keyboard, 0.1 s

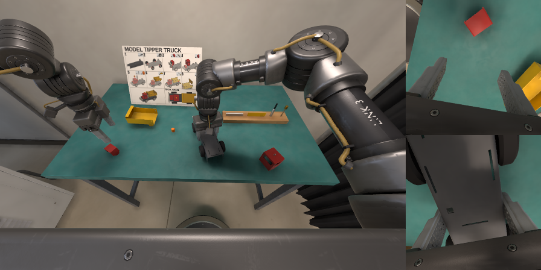R 20 490 379, 1 100 0, -96 1 -27, 70. L -354 392 326, 3 100 2, -20 -2 98, 72. Base. Head 0 52. Camera 532, 0 79 62, 100 0 0

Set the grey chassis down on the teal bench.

R> f2 x10 L> a5 f5 s1 q4
